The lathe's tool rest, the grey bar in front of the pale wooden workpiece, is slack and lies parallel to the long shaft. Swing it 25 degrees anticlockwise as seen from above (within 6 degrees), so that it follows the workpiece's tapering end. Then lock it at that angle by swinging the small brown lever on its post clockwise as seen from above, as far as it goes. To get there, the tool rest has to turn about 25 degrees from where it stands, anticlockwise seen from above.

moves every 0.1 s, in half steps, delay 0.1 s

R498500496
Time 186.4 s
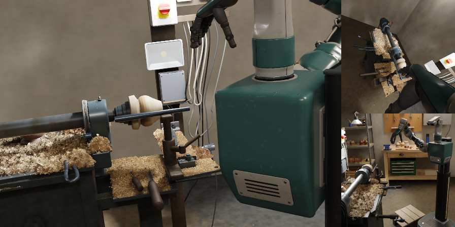C516 R525538556500600501418499558096t515488623i521606624m504606625r487607622l472604602e619526544

R495502507500504500500t500506501i500494501m500494500r500494500l500496502
R487506524500510500500t500511501i500489501m500488500r500488500l500491504
R477514545500518500500t500511501i500488501m500488500r500488500
R469520560500526500500t500512500i500488500m500488500r500488500
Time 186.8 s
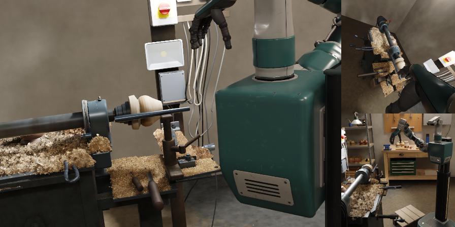C516 R523539560500600500421500562085t515496624i521596626m504597625r488597622l472598605e618525544

R465524573500530500500t500512500i500489500m500488500r500488500l501495503
R462526581500532500500t500512500i500490500m500488500r500488500l501490503
R459532585502534499500t500512500i500489500m500488500r500489500l501488502
R458536583503536501500t500506500i500497500m500499500r500495500l500490501
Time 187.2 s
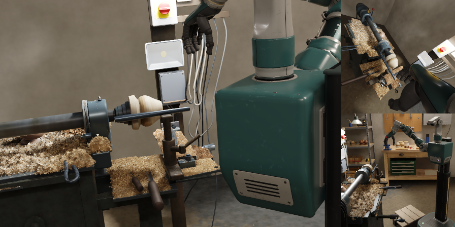C516 R515545577500600500437501578056t515511624i521583626m504582625r488582622l473588609e612517545

R460538582501536502500t501519497i500491499m500496499r500496500l500493500
R464542580501536502500t500501500i500497500m500497500l500497500
R465548575503536501500t500505499i500495499l500498500
R465556570503536501500t499494501i500501500
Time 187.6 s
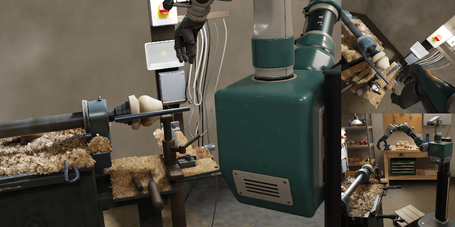C516 R506555597500600500462500593039t515521624i521575625m504577625r488577622l473580609e595507548

R470566561500534500500
R477578549500532500500
R486580531503524501500t500498500
R494574514503512501500
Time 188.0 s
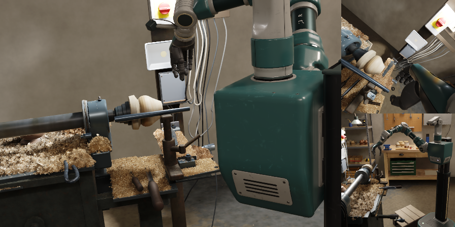C516 R500571608501600499484501599042t515518624i521576625m504576625r488577622l473579609e581506553

R499558503
R501542497
R502524495
hold
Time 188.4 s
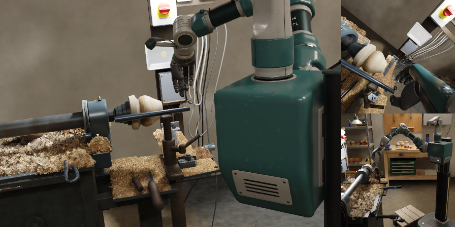C516 R500581609500600500485500599043t515517624i521576625m504576625r488577622l473579609e579508555

R501500497
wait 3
R500498496
R501496493
hold
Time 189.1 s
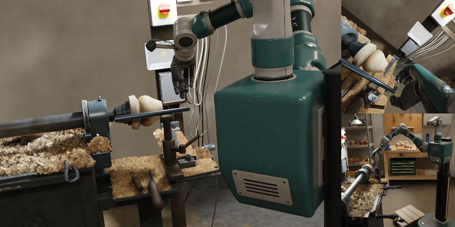C516 R500581609500600500485500599043t515517624i521576625m504576625r488577622l473579609e579509555

hold
hold
R497520499t500503500i500497500m500496500r500496500l500496500
R494540501t500509500i500492500m500491500r500491500l500491500
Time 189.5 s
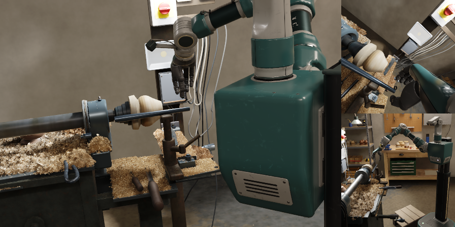C516 R500581609500600500485500599043t515517624i521576625m504576625r488577622l473579609e579509555

R495552503500498500500t500512500i500489500m500488500r500488500l500488500
R496552502t500511500i500488500m500488500r500488500l500488500
R499540498t500510500i500495500m500494500r500494500l500495500
R501524497t500503500i500495500m500495500r500495500l500495500
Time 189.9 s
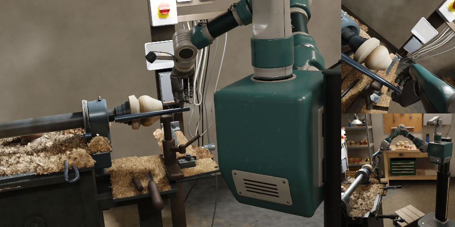C516 R499591610500600500484500599020t515529624i521564625m504564626r488565622l472567609e576512558

R502514495t500503500i500499500m500499499
R502510495t500501499i500498499m500497498r500499499l500494500
R500504496500494500500t501509497i500494498m500496498r500496499
R497500499500486500500t502516494i499491497m500494498r500495498
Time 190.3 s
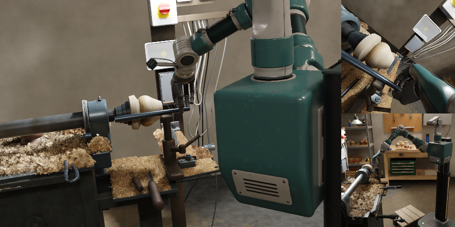C516 R499595610500600500484500599015t515532624i521563626m504563626r487563622l472561609e575513559

R495498504501476502500t502518494i499490497m500494498r501496499
R492498511501468502500r501496499
R489498514500464500500t502518494r500498499
R486498513500464500500
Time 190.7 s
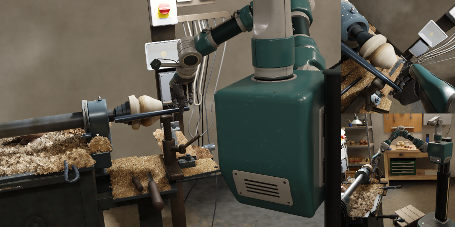C516 R498595611500600500468500595013t515533624i520561625m504561625r488560621l472558609e579516560

R487498511501468502500t502519493
R489498510501472502500
R492498506501480502500
R495498503501486502500
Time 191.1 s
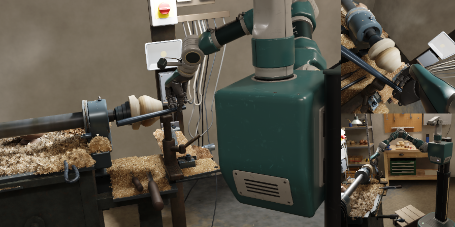C516 R496595614500600500446500584013t514533624i520561625m504561625r487560621l472558609e582521562

hold
hold
R499498498
hold
Rt502514495i500494498m500497499r500499500
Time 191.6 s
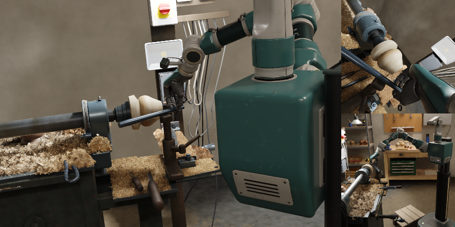C516 R495595615500600500441499580013t514533624i520560625m504561625r487561621l472558609e583522563

Rt501505499i500498500m500499500
R499496498t500499500i500501500m500501500r500501500l500501500
R499494498t500499500i500501500l500502500
R501492497t500499500i500502500m500502500r500503500l500503500
R503480496500500500500t500499500i500503500m500503500r500503500l500503500
R508468494t500496500i500506500m500506500r500507500l500507500
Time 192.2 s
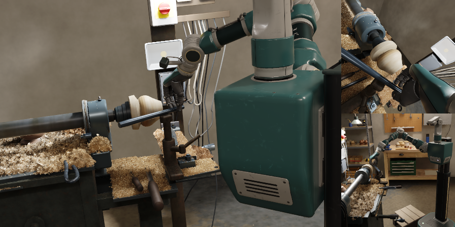C516 R495594615499600500441499581017t514529624i521562625m504562625r487562621l472560609e583522563

R520456486500506500500t501492500i500508500m500509500r500509500l500513500e522486487
R534454474503512501500i500507500l500510500
R549470454505520502500l500507500
R558500441505526502500t500499500
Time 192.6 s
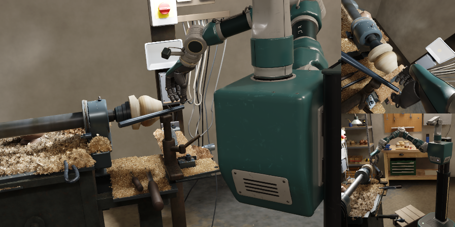C516 R499586613499600501444498583032t515523624i521570625m504571625r487571621l472572609e588519560

R549538440505530502500
R533568448505532502500
R514580464505528502500
R499578480504524500500
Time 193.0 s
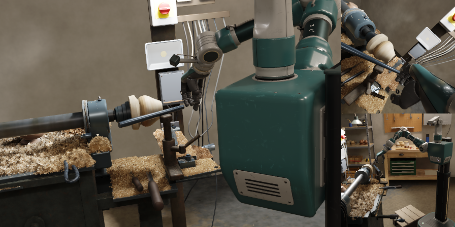C516 R509593602497600506463493593035t515522624i521571625m504572625r487572621l472574609e596519557

R495564489503516501500
R495544494
R498520496
R501506497
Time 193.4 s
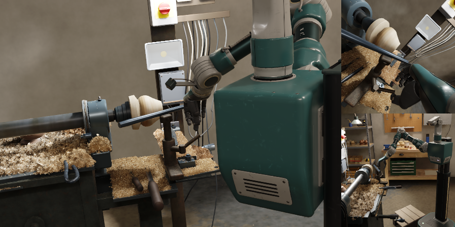C516 R508607600497600509475491596035t515522624i521571625m504572625r487572621l472574609e590523561

hold
hold
R500512496t500503500i500498500m500497500r500498500l500497500
R501526497t500509500i500493500m500492500r500492500l500492500
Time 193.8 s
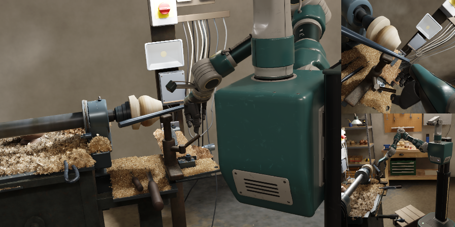C516 R508608600497600508475491596035t515522624i521571625m504572625r487572621l472574609e589523562

R501534497499498498500t500512500i500489500m500488500r500488500l501488500
R501532497t500511500i500489500m500488500r500488500l501489500
R503524496t500502500i500499500m501499500r501495500l500495500
R503516496t501506498i500498499m501499499r501496500l500496500
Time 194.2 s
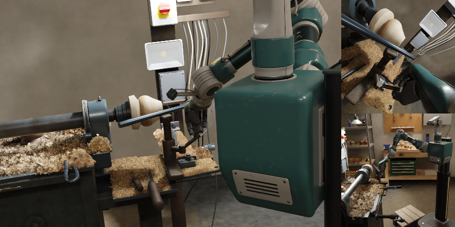C516 R508614600498600508473492596013t515533624i521561625m504561625r487561622l473563609e587526564

R502512495i500498499
R502504495500502500500t501508498i500495499m500495499r500497500l500497500
R503500492502506499500t500506498
R504500485502510499500t500506498i500496499m500495498
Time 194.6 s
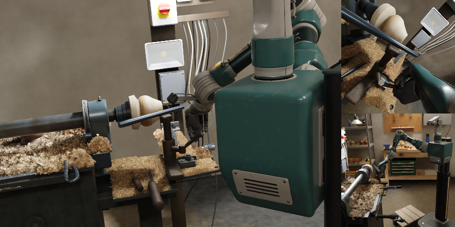C516 R508617600498600508474492596008t516538623i521559625m504562626r488557622l472559609e587527564

R506500475500516500500t500506498i500495498m500493497r500499500
R507500463500524500500t500506498i500494498m500492497e474488502
R502500454500530500500t500507498i500492498
R495500453500534500500i499491497
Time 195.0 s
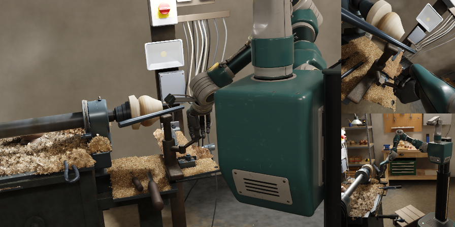C516 R509617596499600509486491599005t516540622i521560625m504562626r488555622l472558609e583526565

R491500458499532498500t500507497i499489496
R487500464499526498500t499508497i499488496
R487500469497520499500t498509497i500487496
R488500475498516501500t498508497i500486495
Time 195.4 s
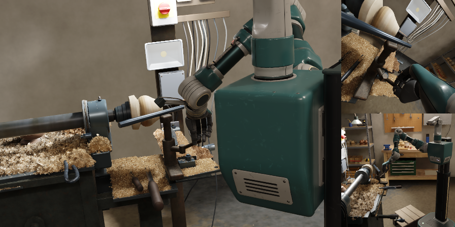C516 R507617589501600510510490599003t518542622i520562625m504559625r488555622l472558609e570522565

R490502480498512501500t497504498i500487495
R491504482497510499500t496497501i500490497m500498499
Rt499494502i500496499m500498499
hold
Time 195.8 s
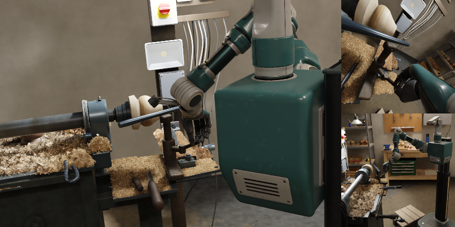C516 R506616587502600510519490598001t516545621i521562625m504561626r488555622l472558609e566521565

hold
R495506489
Ri500492498m501494498
hold
hold
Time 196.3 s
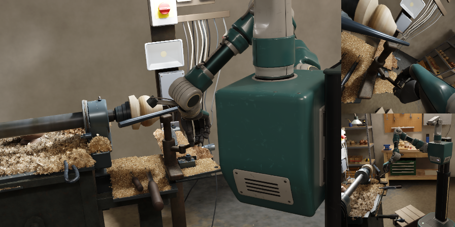C516 R506616586502600509519490598009t516540623i521565626m503564626r488555622l472558609e565521565

hold
hold
R497506490498498501500
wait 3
R498504492t500497501i500495499m501497499r500503501l500502500
R500504496t499487502i500504500m500505499r499513501l499511501
R503504496t499477502i500513500m500512499r500518500l499520501
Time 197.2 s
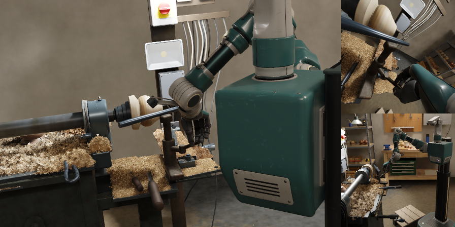C516 R506616586502600510519490598010t516539623i521565626m504564626r488556622l472558609e565521565

R504500498t499478501i500515500m500510499r500520499l500520500
R506486499i500513499m500511500l501513499
R510468497i500505499r500508500l501507499
R512448492500496500500r500503500l501503499
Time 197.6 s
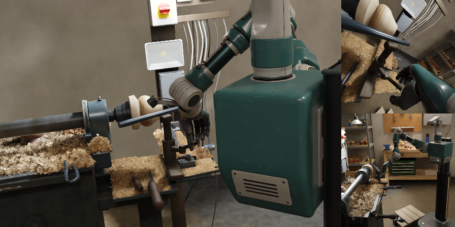C516 R506616586502600509519491598047t515516625i521580626m504576625r487578622l472580610e567521565

R513436491500492500500i500499500
R518428487500490500500
R521424483500488500500
R525428483500488500500
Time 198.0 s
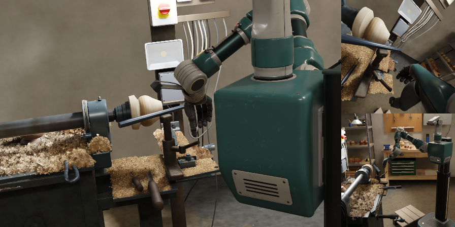C516 R509603585501600509514491599051t515514624i521581625m504580626r487581622l473583609e578517561

R526438485500488500500
R522454487500492500500
R516468488500494500500
R507482492
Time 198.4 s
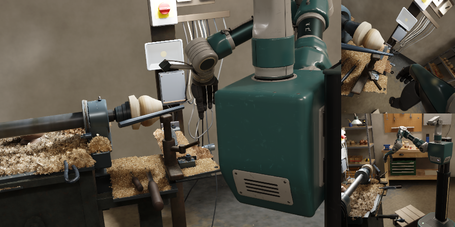C516 R515590582500600509506491599051t515514624i521580625m504580626r487581622l473583609e592517557

hold
hold
hold
hold
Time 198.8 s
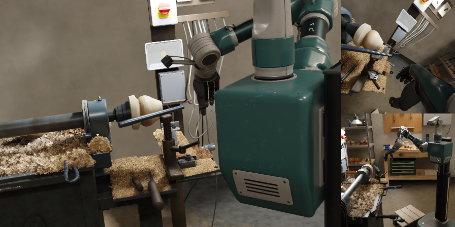C516 R516588582500600508505492600051t515514624i521580625m504580626r487581622l473583609e594518557

hold
hold
hold
hold
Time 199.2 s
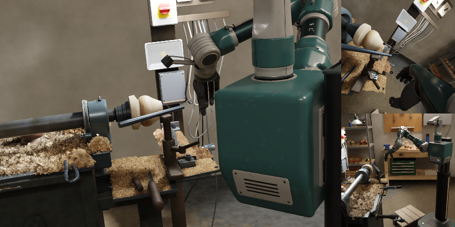C516 R516588582500600508505492600051t515514624i521580625m504580626r487581622l473583609e594518557

hold
hold
hold
hold
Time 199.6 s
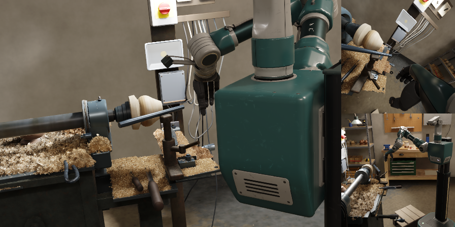C516 R516588582500600508505492600051t515514624i521580625m504580626r487581622l473583609e594518557

done
